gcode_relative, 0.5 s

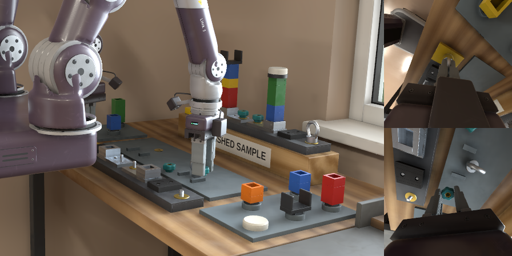R 395 -159 54, 0 0 -100, 88 48 0, 31. L 308 251 65, 0 0 -100, 93 36 0, 8. Base. Camera -398 -1258 448, 56 80 -22, 83 -56 4

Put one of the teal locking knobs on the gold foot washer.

T1 G91 G1 X-18.5 Y28.2 Z19.5 A0.0 B0.0 C6.0 S0.0
T2 G91 G1 X0.0 Y0.0 Z0.0 A0.0 B-0.1 C-40.2 S0.0
